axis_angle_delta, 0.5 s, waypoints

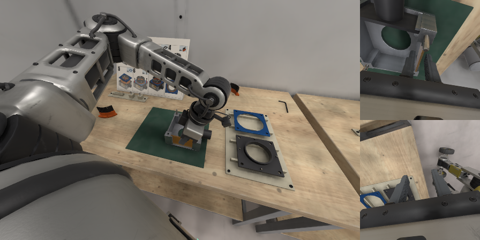R 361 -265 177, 0 0 -100, -94 -34 0, 48. L 321 184 54, -11 32 -94, -94 -35 0, 20. Base. Head 35 45. Camera 106 47 401, 58 41 -71, 58 -82 0

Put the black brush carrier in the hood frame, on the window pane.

left position: 1.3 -2.4 3.5; rotation: -0.31 0.19 -0.93 12.1; gripper: 6.0
base: 0.0 0.0 0.0
head: -0.1 0.0
